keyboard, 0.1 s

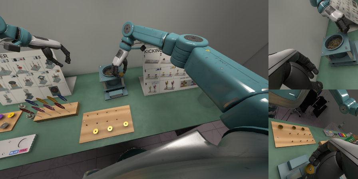R -79 373 405, 0 100 0, -70 -1 -72, 31, tips 15 24 124, 22 70 125, 4 70 125. L -358 280 384, 0 100 0, -57 0 -82, 19, tips 15 -30 125, 21 -64 126, 4 -64 125. Base. Head -19 53. Camera 533, 0 80 60, 100 0 0

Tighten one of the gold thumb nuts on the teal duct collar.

R> f1 w1 q1
